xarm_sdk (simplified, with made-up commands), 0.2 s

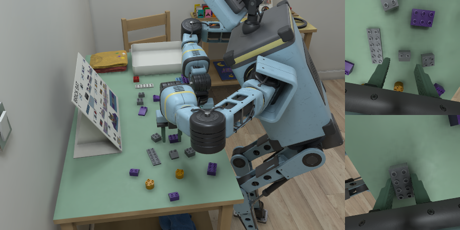R 306 90 16, 0 0 -100, 97 26 0, 33. L 377 301 88, 1 0 -100, -93 -35 -1, 48. Base. Camera 125 1266 893, 20 -79 -57, -97 -24 -1
right.set_servo_cartesian([305.6, 90.0, 16.0, 179.9, 0.1, 104.9])
right.set_gripper_position(255)
left.set_servo_cartesian([377.2, 300.9, 87.8, -179.7, 0.0, -69.2])
left.set_gripper_position(375)
base.move(0.0, 0.0, 0.0)

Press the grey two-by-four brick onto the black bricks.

right.set_servo_cartesian([305.7, 89.9, 16.2, 179.9, 0.1, 104.9])
right.set_gripper_position(0)
